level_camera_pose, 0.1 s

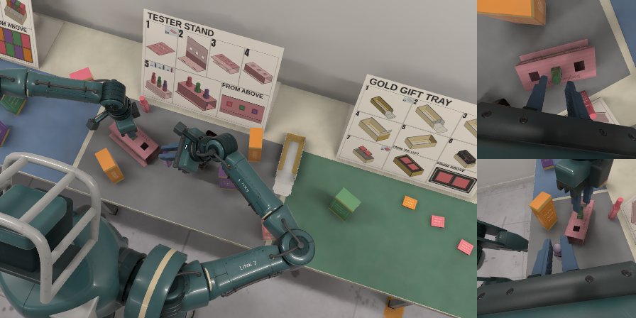R -203 1261 489, -77 62 17, 22 0 98, 14. L -325 1340 597, 0 100 0, -37 0 93, 30. Base. Camera 1445, 0 94 35, 100 0 0
R449815372423562517522500598014 L419835399500600500463500593030 B500500500

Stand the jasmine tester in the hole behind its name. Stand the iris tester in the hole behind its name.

R449815372423562517522500598005 L419830401500600500464500593030
